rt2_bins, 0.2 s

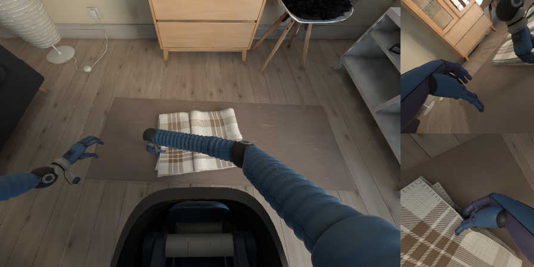R 566 256 54, 2 -43 -90, -4 90 -43, 18, tips 15 24 144, 23 57 143, 6 56 142, -10 57 137. L 520 560 233, 39 -14 -91, -85 31 -42, 65, tips 15 -2 143, 23 -82 142, 6 -82 142, -11 -83 137. Camera 277 4 980, 42 -1 -91, -1 -100 1

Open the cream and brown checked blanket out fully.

0 128 128 128 128 128 128 255 128 129 128 128 125 128 128 126 128 128 125 128 128 128 128 128 128 128 112 128 128 128 128 128 128 128 128 128 128 128 128
